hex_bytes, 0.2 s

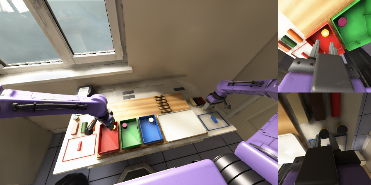R 516 587 395, -1 100 0, 98 1 20, 31. L -175 524 224, 0 100 0, 83 0 -55, 34. Base. Camera 636, 0 73 68, 100 0 0

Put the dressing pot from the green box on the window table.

8057FE80B800800800BB2800800800800800800A29800800800
